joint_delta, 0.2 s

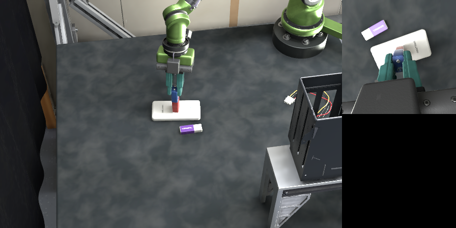R joints 32 33 17 92 -13 54 -63, 479 -135 106, 22 11 -97, 47 -88 0, 16. Camera 1306 533 1272, -49 -41 -77, -61 79 -3

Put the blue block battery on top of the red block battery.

R500501500501500498500520
